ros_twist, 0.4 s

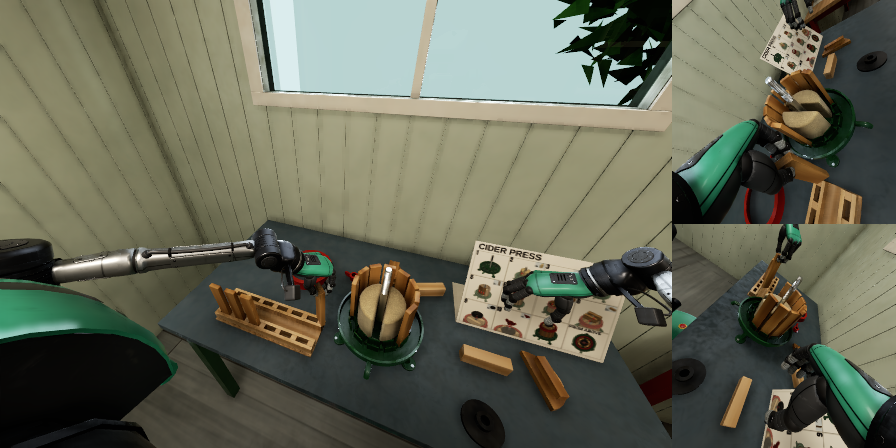R 563 -265 271, 0 0 -100, 13 99 0, 65, tips 15 6 124, 21 87 126, 4 87 126, -13 87 122, -27 89 109. L 422 226 273, 7 5 -100, -76 66 -2, 9, tips 15 -34 124, 24 -58 125, 5 -57 126, -10 -42 56, -22 -41 51. Base. Camera 82 35 770, 75 32 -58, 39 -92 0

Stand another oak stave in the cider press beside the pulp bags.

right_twist: {linear: {x: 0.000, y: 0.000, z: 0.000}, angular: {x: 0.00, y: 0.00, z: 0.00}}
right_gripper: {position: 0.065}
right_thumb: {thumb_x: 0.000, thumb_y: 0.000, thumb_z: 0.000}
right_index: {index_x: 0.000, index_y: 0.000, index_z: 0.000}
right_middle: {middle_x: 0.000, middle_y: 0.000, middle_z: 0.000}
right_ring: {ring_x: 0.000, ring_y: 0.000, ring_z: 0.000}
right_little: {little_x: 0.000, little_y: 0.000, little_z: 0.000}
left_twist: {linear: {x: 0.036, y: -0.136, z: 0.004}, angular: {x: 0.05, y: -0.04, z: -0.58}}
left_gripper: {position: 0.000}
left_thumb: {thumb_x: 0.000, thumb_y: 0.000, thumb_z: 0.000}
left_index: {index_x: 0.000, index_y: 0.000, index_z: 0.000}
left_middle: {middle_x: 0.000, middle_y: 0.000, middle_z: 0.000}
left_ring: {ring_x: 0.000, ring_y: 0.000, ring_z: 0.000}
left_little: {little_x: 0.000, little_y: 0.000, little_z: 0.000}
cmd_vel: {linear: {x: 0.000, y: 0.000}, angular: {z: 0.000}}
